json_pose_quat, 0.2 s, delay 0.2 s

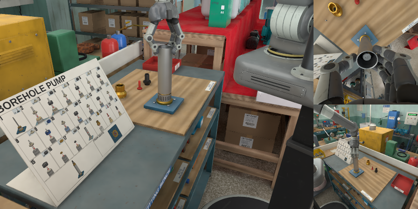R 480 150 273, -3 -3 -100, -38 -93 4, 54, tips 0 -36 176, 30 27 177, 0 41 178, -30 28 178. Base. Camera -238 860 546, 65 -60 -47, -68 -73 0
{"arm": {"position": [0.480, 0.150, 0.273], "rotation": [0.019, 0.981, -0.192, -0.010], "gripper": 0.054, "thumb": [0.000, -0.036, 0.176], "index": [0.030, 0.027, 0.177], "middle": [0.000, 0.041, 0.178], "ring": [-0.030, 0.028, 0.178]}, "base": [0.000, 0.000, 0.000]}

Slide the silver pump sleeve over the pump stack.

{"arm": {"position": [0.482, 0.151, 0.273], "rotation": [0.014, 0.825, -0.565, -0.016], "gripper": 0.039, "thumb": [0.000, -0.025, 0.173], "index": [0.030, 0.023, 0.176], "middle": [0.000, 0.025, 0.175], "ring": [-0.030, 0.025, 0.177]}}
